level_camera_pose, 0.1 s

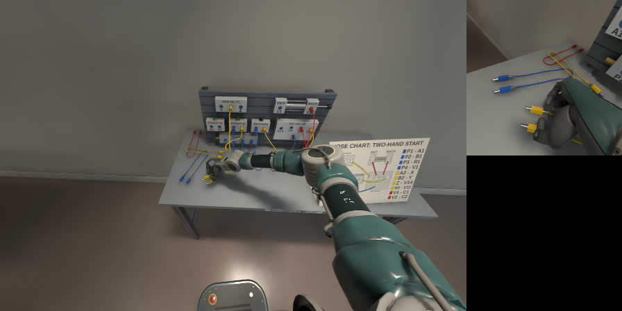R -123 664 458, -39 90 -22, -47 1 88, 14, tips 17 27 106, 17 68 107, 6 44 74, -10 40 66, -21 40 59. Base. Head -5 48. Camera 1450, 0 74 67, 100 0 0
R469666364461590478453501588014t500500500i500500500m500500500r500500500l500500500 B500500500 E500500

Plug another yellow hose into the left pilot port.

R465669366460590480456500590014r500500499 E499500
